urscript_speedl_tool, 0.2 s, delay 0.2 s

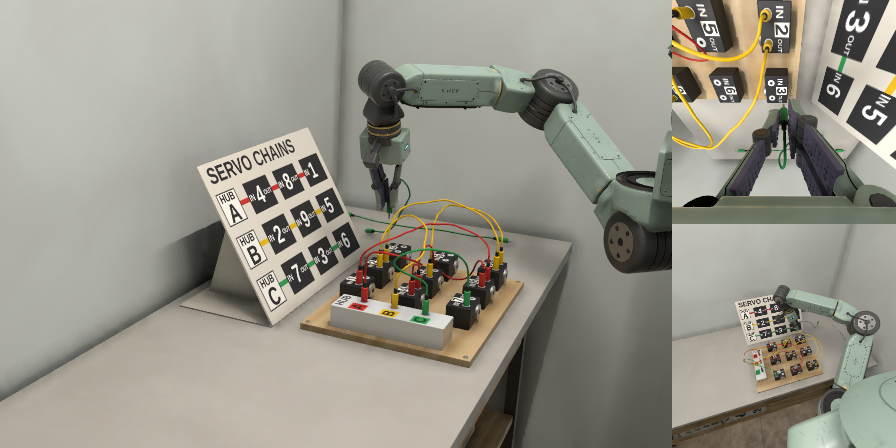R 118 439 1562, 12 95 29, -91 -1 41, 10. Base. Camera 604, 1 30 95, 100 -3 0

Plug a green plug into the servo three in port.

speedl(in_tool([0.026, -0.033, 0.084, 0.00, 0.00, 0.00]), a=5)
rq_move(244)
set_base([0.000, 0.000, 0.00])
